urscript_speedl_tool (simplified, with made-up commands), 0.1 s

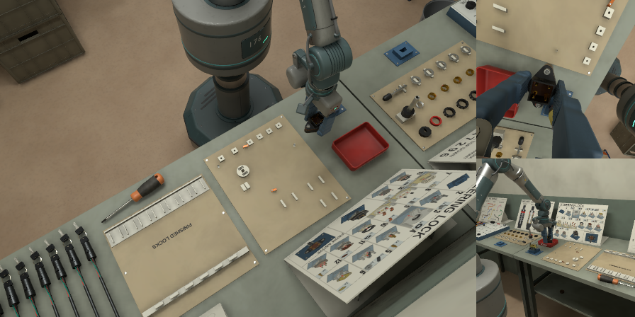R 157 879 541, -2 100 3, -55 -3 83, 43. Camera 964, -5 90 43, 100 5 0

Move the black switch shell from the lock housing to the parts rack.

speedl(in_tool([0.173, -0.106, 0.077, 0.01, 0.01, 0.04]), a=5)
rq_move(144)
